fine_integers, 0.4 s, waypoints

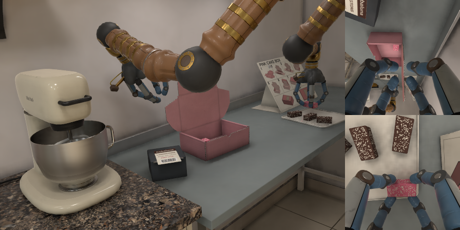R 477 -550 917, 0 -1 -100, 49 -87 1, 46, tips 0 -33 179, 35 0 178, -1 32 178, -35 0 178. L 676 289 1113, -6 -57 -82, 76 50 -41, 32, tips 0 26 179, 25 0 179, 0 -26 179, -25 0 179. Base. Camera -216 995 1351, 73 -63 -27, -67 -74 -8
47731,-55029,91746,30320,7945,50,4612,0,-3331,17854,3534,-14,17800,-69,3241,17813,-3487,-14,17770,67589,28896,111280,12084,25475,-8393,3182,0,2584,17858,2546,13,17850,-16,-2558,17871,-2537,0,17871,0,0,0

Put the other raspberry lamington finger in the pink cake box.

48403,-49774,96005,29464,10930,-28,3126,0,-3050,17747,3245,135,17701,43,2906,17671,-3281,-263,17679,67585,28910,111293,12083,25474,-8390,3155,0,2589,17858,2579,22,17865,-17,-2541,17897,-2570,-5,17886,4,1,-1
